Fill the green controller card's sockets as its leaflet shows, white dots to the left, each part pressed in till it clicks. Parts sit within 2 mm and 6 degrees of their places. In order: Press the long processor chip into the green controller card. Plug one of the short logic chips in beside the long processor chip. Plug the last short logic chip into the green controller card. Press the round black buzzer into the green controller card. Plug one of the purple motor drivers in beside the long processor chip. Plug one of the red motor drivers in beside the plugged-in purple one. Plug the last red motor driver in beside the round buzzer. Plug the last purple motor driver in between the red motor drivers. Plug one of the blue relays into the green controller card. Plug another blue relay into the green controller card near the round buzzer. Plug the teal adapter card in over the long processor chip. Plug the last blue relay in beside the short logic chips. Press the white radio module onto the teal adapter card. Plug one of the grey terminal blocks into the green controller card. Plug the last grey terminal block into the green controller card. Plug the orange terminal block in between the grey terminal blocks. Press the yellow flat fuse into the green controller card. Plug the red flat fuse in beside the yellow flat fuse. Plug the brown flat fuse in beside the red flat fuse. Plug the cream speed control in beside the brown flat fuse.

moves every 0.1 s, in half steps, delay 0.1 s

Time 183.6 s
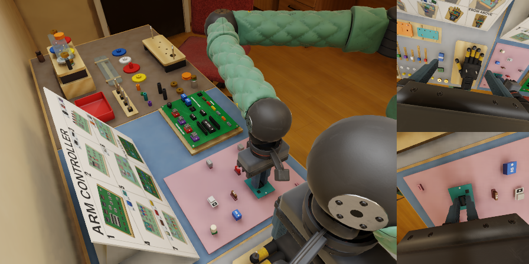C545 R530654355500600500412500453015e516608480 L531602283500600500454500589110e642579232

R489462522
R477464542
R462466566500498500500e514492562
R453472580e518494569
R449474590e524496583
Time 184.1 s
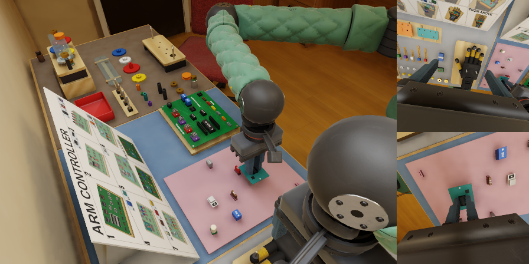C545 R525647363500600500412500453015e517604488 L531602283500600500454500589110e642579232

R449478588502498500500e525500579
R449482589e527506577
R449484589500498500500e530504574
R449490589500498500500e531502568
R450494586
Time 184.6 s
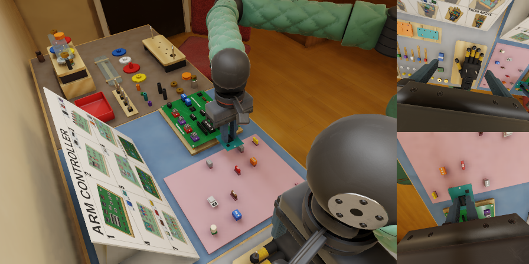C545 R510642389501600499413500451015e527603515 L531602284500600500454500589110e642579232

R454498576502498500500
R460502565
R474508548
R484510529500500502500
R493508515
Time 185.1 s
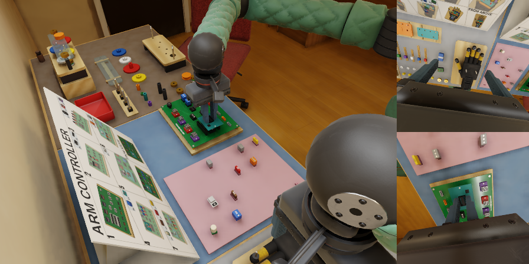C545 R500643405501600500413501450015e533605525 L531602284500600500454500589110e641579232

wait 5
R504496499
hold
hold
R502496498
hold
hold
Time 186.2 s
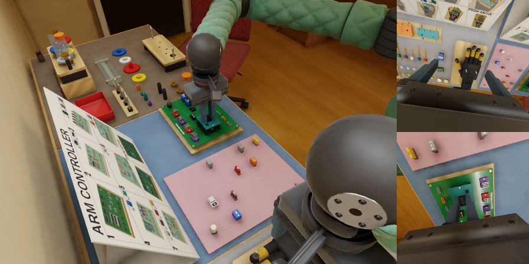C545 R499644407500600500413500450015e534606527 L531602284500600500454500589110e641579232

R500500498
R500506500
R500512500
R502516500
R502518498
R502522498e495506493
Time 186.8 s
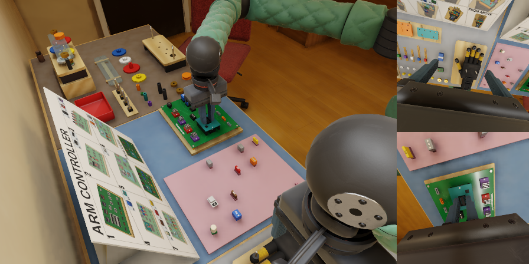C545 R498647407500600500413500450015e534607527 L531602284500600500454500589110e641579232

R500508498
R500502498
hold
hold
hold
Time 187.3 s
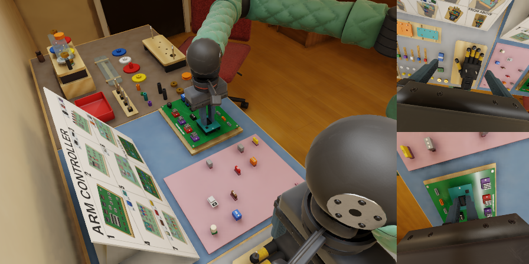C545 R498647407500600500413500450015e534606527 L530602284500600500454500589110e641579232

hold
R500500498500500500514
R500500498500500500509
hold
hold
hold
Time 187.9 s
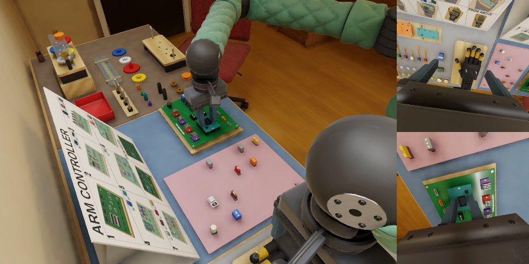C545 R498648407501600500413500450024e534606527 L530602284500600500454500589110e641579232

R504486501
R505478497
R509474477
R514476452500500500505
R518482424
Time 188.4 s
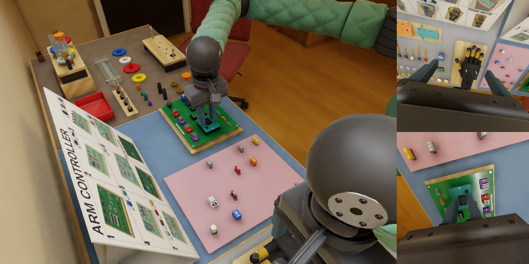C545 R499645405500600500413500450024e533605525 L531602284500600500454501589110e642579232

R522486404e455494413
R524492393e452490396
R525496391500500502497
R526502393
R526502393
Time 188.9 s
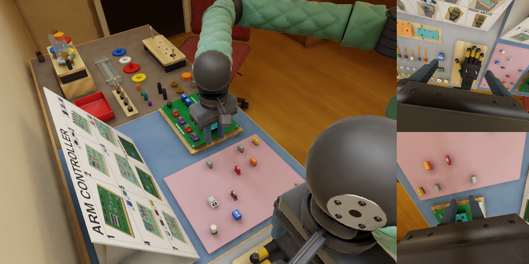C545 R504643379500600500413500450027e521603500 L530602284500600500454500589110e641579232

R527504391e468504389
R527506391500502500500e472500386
R525510391
R524514393
R522514404
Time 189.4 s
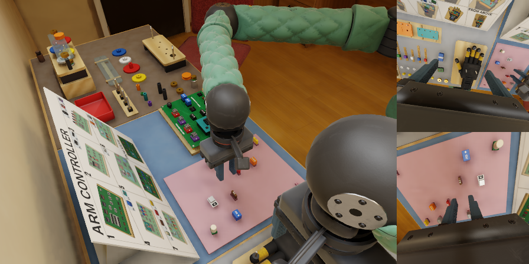C545 R510646350500600500413500451026e514604472 L531602283500600500454500589110e641579232

R519514420
R514516442e496510438
R509514465 Le491504504
R506508483e499508475
Re499514485
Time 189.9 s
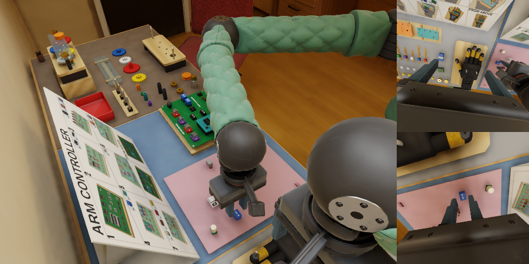C545 R514650334500600500413500451026e513604459 L531602283500600500454500589110e642580232

hold
hold
hold
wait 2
R501496504
hold
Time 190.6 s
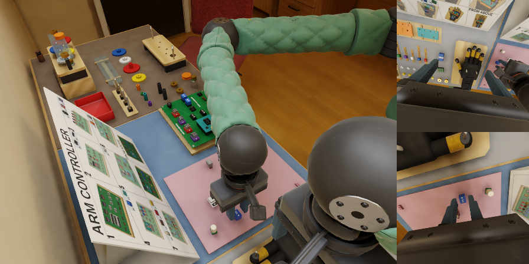C545 R514650333500600500413500451026e513605459 L531602283500600500454500589110e642578232

hold
R502498502
hold
R502502502
R502508502
R502514502
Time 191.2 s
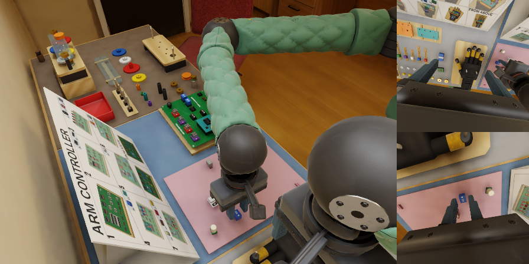C545 R514651334500600500413500451026e513605459 L531602283500600500454500589110e642578232

R502516502
R502514502
hold
hold
R502496500500500500482
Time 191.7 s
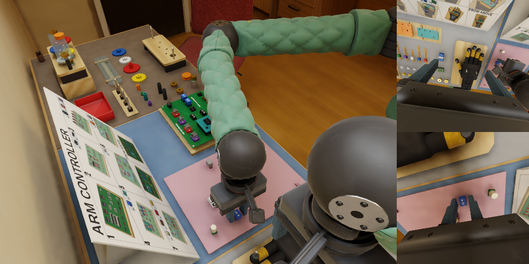C545 R514655334500600500413500451026e513607459 L531602283500600500454500589110e642578232

hold
hold
hold
R502496502
R502482502
R499468506
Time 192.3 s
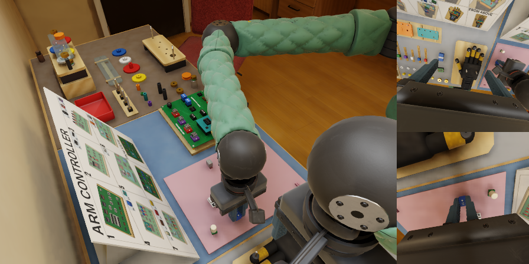C545 R514654334500600500413500451014e513607459 L531602283500600500454500589110e642578232

R493464525
R487466552e502490539
R480470580e505488564
R474472597
R472476607
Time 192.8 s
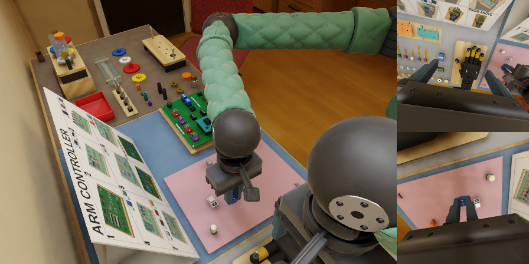C545 R511647343500600500413500451014e514603468 L531602283500600500454500589110e642578232

R470478606
R470482606e520502592
R470486606e523504588
R470486606e525504585
R470488606500498500500e529506586
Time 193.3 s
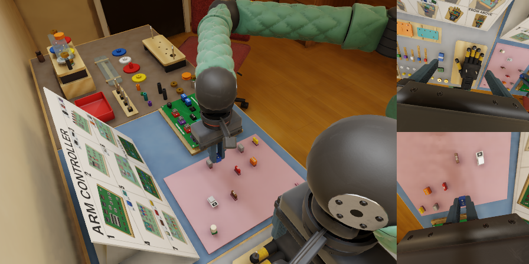C545 R503642370500600500413500451014e519603494 L531602284500600500454500589110e642578232

R470490606e532504582
R472490605
R472492605502500500500
R473494603
R470496604
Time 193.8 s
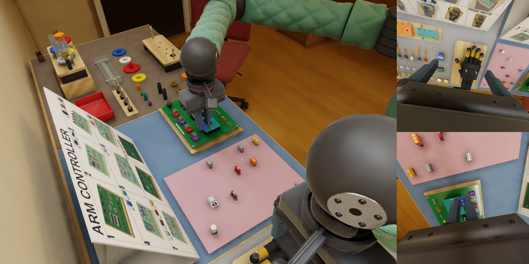C545 R495641398500600499414500450014e529604518 L531602284500600500454500589110e642578232

R471500602e541504568
R475504593
R479504579
R484508556
R490508537
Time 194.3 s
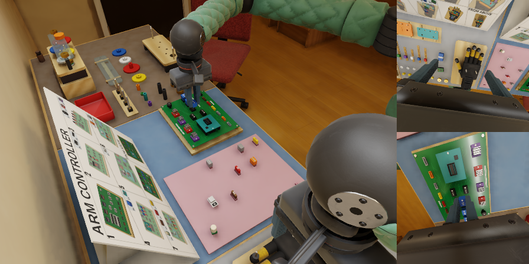C545 R488642423500600500414500450014e540605536 L531602284500600500454500589110e642578231

R497506516
hold
hold
hold
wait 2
R505496497
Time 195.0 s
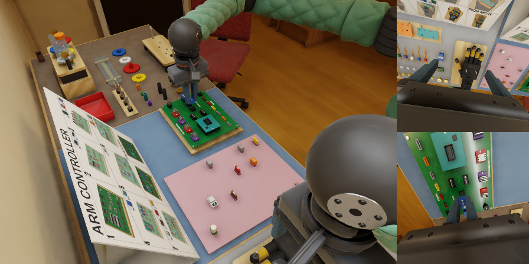C545 R486644428500600500413500450014e543606539 L530602284500600500454500589110e642578232

hold
hold
hold
R502504500
R504512501
R504518501
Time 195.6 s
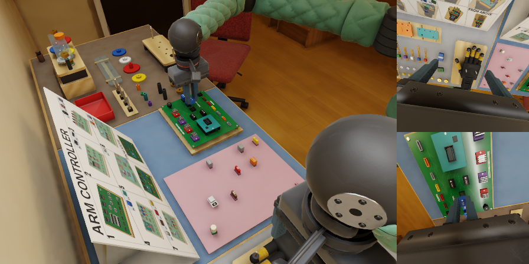C545 R486644428500600500413500450014e542606539 L531602284500600500454500589110e642578232

R504518501
R502518498
R502516498
R502516498
R502512500
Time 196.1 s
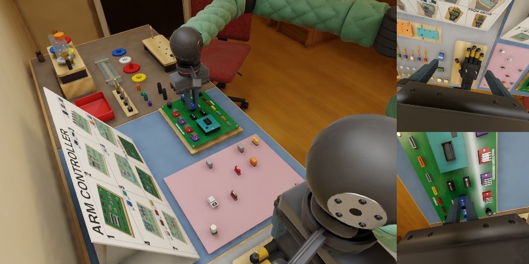C545 R486650428500600500413500450014e543608540 L531602284500600500454500589110e642578232

R502506500
R502500500
hold
hold
hold
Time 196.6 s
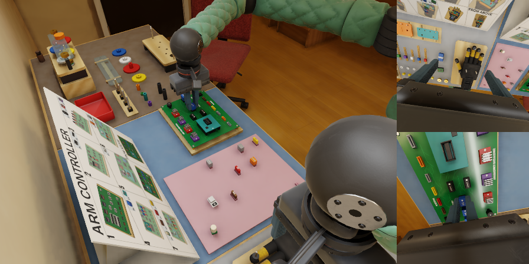C545 R487650428500600500413500450014e543608540 L530602284500600500454500589110e642579232

hold
R502500500500498500514
R502500500500498500509
R502500500500500500500
hold
R504492499
